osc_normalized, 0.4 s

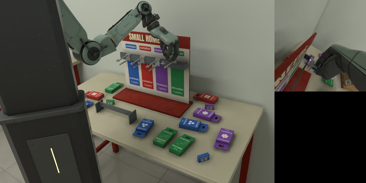R 274 -541 1066, 5 -5 -100, -75 -67 0, 3, tips 20 42 148, 30 64 150, 8 64 149, -14 51 67. Base. Camera -857 -204 1522, 87 -12 -47, -18 -98 -9

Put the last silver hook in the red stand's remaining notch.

[0.014, -0.005, 0.004, 0.010, -0.010, 0.014, 1.00, 0.000, 0.000, 0.000, 0.000, 0.000, 0.000, 0.000, 0.000, 0.000, 0.000, 0.000, 0.000, 0.000, 0.000, 0.000]
